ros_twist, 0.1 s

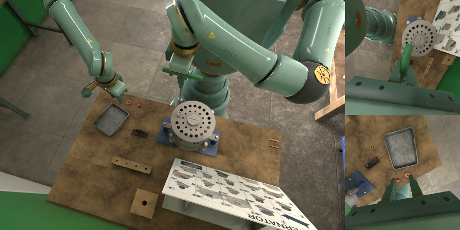R 367 -334 891, -1 0 -100, -33 -94 0, 33. L 340 -84 1092, 0 0 -100, 100 -1 0, 14. Base. Camera 675 -20 1574, -40 -11 -91, -28 96 0

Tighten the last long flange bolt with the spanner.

right_twist: {linear: {x: 0.000, y: 0.000, z: 0.000}, angular: {x: 0.00, y: 0.00, z: 0.00}}
right_gripper: {position: 0.033}
left_twist: {linear: {x: 0.000, y: 0.000, z: 0.000}, angular: {x: -0.01, y: 0.01, z: -2.06}}
left_gripper: {position: 0.000}
cmd_vel: {linear: {x: 0.000, y: 0.000}, angular: {z: 0.00}}
